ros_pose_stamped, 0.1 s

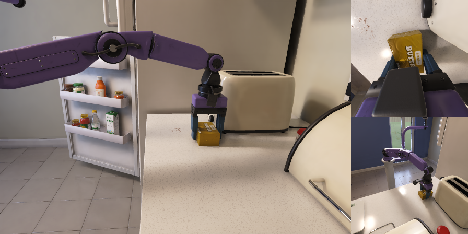R 665 119 20, 0 0 -100, 100 1 0, 66. Camera 500 -511 300, 10 94 -33, 99 -10 3
pose: {position: {x: 0.6648, y: 0.1192, z: 0.0200}, orientation: {x: -0.702, y: -0.712, z: 0.001, w: 0.001}}
gripper: {position: 0.0663}

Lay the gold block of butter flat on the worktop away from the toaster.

pose: {position: {x: 0.6649, y: 0.1182, z: 0.0270}, orientation: {x: -0.702, y: -0.712, z: 0.000, w: 0.001}}
gripper: {position: 0.0570}
